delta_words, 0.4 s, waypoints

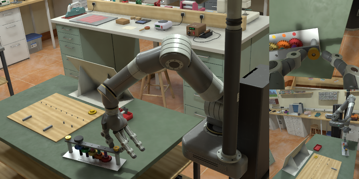R -159 930 1366, 0 100 0, 79 0 -61, 33, tips 0 -29 176, 30 124 157, 0 27 178, -30 125 157. Base. Camera 1042, -4 43 90, 100 8 0

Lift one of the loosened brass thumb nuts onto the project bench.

R down 1 tipaway 0 close 24t500508501i500500500m500491500r500500501 B500500500
